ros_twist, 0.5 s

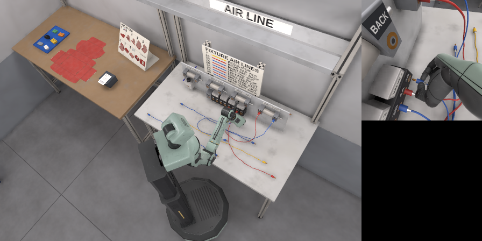R 557 346 48, 18 60 -78, 46 -75 -47, 1, tips 23 41 129, 25 67 131, 8 55 75, -13 52 67. Base. Camera 40 -617 1925, 4 51 -86, 93 -33 -15

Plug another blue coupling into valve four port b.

twist: {linear: {x: 0.012, y: 0.009, z: -0.002}, angular: {x: 0.00, y: 0.00, z: 0.04}}
gripper: {position: 0.000}
thumb: {thumb_x: 0.000, thumb_y: 0.002, thumb_z: -0.001}
index: {index_x: 0.000, index_y: 0.000, index_z: 0.000}
middle: {middle_x: 0.000, middle_y: 0.000, middle_z: 0.000}
ring: {ring_x: 0.000, ring_y: 0.000, ring_z: 0.000}
cmd_vel: {linear: {x: 0.000, y: 0.000}, angular: {z: 0.000}}
